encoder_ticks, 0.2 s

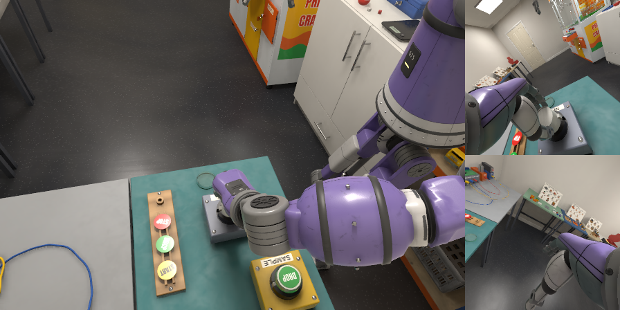R joints 93 49 -66 131 -117 100 -106, 400 -127 341, 0 0 -100, 100 0 0, 96, tips 15 -12 123, 21 106 124, 4 106 125, -13 107 122. L joints 68 62 -80 67 139 -55 -87, 471 321 101, 6 -21 -97, -42 88 -22, 38, tips 15 -16 124, 24 -68 125, 6 -70 125, -10 -44 56. Torso joints 533. Camera 504 661 649, -4 -65 -76, -100 -1 7
3111,2605,1293,3543,719,3180,847,96,15,-12,123,21,106,124,4,106,125,-13,107,122,2827,2758,1137,2815,3625,1422,1061,38,15,-16,124,24,-68,125,6,-70,125,-10,-44,56,533

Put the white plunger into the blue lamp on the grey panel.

3111,2605,1293,3543,719,3180,847,96,15,-12,123,21,106,124,4,106,125,-13,107,122,2801,2773,1150,2851,3634,1470,1038,23,17,-36,120,23,-58,122,6,-60,122,-10,-44,56,533
